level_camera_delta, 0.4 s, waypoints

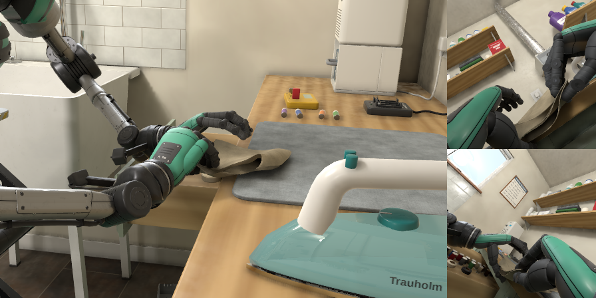R -39 281 795, 39 51 77, 23 -86 46, 0, tips 13 35 125, 17 50 125, 4 50 126, -13 48 122, -27 48 110. L 25 288 867, 84 39 -38, -36 92 16, 75, tips 15 -2 124, 21 -91 125, 4 -92 125, -13 -92 122, -28 -93 107. Camera 471, 1 31 95, 100 -3 0

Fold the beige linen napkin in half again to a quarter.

R500500500500500500500t504525490i502486494m501492496r500499500l500500500 L499483501500500500501t500500500i500500500m500500500r500500500l500501500
